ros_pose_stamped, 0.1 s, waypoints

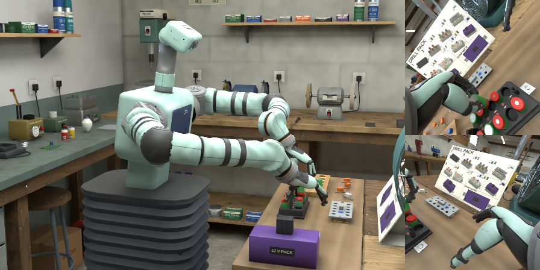R 559 -234 98, -9 50 -86, 99 17 0, 81, tips 13 -10 103, 18 89 104, 3 90 105. L 523 -46 96, 0 3 -100, -100 0 0, 15, tips 13 -25 104, 18 -51 105, 4 -54 105. Base. Camera 727 -1658 542, -31 93 -18, 95 31 0
right_pose: {position: {x: 0.5586, y: -0.2343, z: 0.0981}, orientation: {x: -0.621, y: -0.739, z: -0.168, w: 0.200}}
right_gripper: {position: 0.0806}
right_thumb: {thumb_x: 0.0126, thumb_y: -0.0103, thumb_z: 0.1033}
right_index: {index_x: 0.0178, index_y: 0.0890, index_z: 0.1043}
right_middle: {middle_x: 0.0034, middle_y: 0.0895, middle_z: 0.1053}
left_pose: {position: {x: 0.5233, y: -0.0464, z: 0.0961}, orientation: {x: -0.707, y: 0.707, z: 0.011, w: 0.009}}
left_gripper: {position: 0.0147}
left_thumb: {thumb_x: 0.0126, thumb_y: -0.0253, thumb_z: 0.1043}
left_index: {index_x: 0.0179, index_y: -0.0514, index_z: 0.1046}
left_middle: {middle_x: 0.0036, middle_y: -0.0538, middle_z: 0.1049}
base: {forward: 0.0000, left: 0.0000, turn_left: 0.000}

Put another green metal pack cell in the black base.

right_pose: {position: {x: 0.5589, y: -0.2340, z: 0.0975}, orientation: {x: -0.622, y: -0.739, z: -0.169, w: 0.197}}
right_thumb: {thumb_x: 0.0126, thumb_y: -0.0102, thumb_z: 0.1033}
left_pose: {position: {x: 0.5226, y: -0.0462, z: 0.0885}, orientation: {x: -0.707, y: 0.707, z: 0.011, w: 0.009}}
left_gripper: {position: 0.0013}
left_thumb: {thumb_x: 0.0134, thumb_y: -0.0356, thumb_z: 0.1014}
left_index: {index_x: 0.0175, index_y: -0.0460, index_z: 0.1028}
left_middle: {middle_x: 0.0032, middle_y: -0.0498, middle_z: 0.1037}
